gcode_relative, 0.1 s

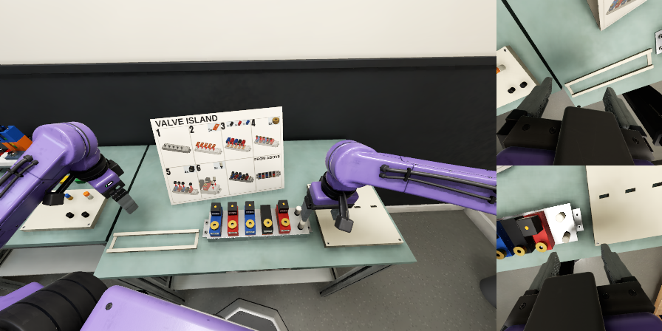R 408 -109 135, 0 0 -100, 29 -96 0, 74. L 311 437 148, 0 0 -100, -32 -95 0, 92. Base. Head 14 49. Camera 126 19 610, 64 16 -75, 25 -97 0

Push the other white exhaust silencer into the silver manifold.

T1 G91 G1 X0.6 Y-14.5 Z7.9 A0.1 B-0.1 C0.0 S82.2
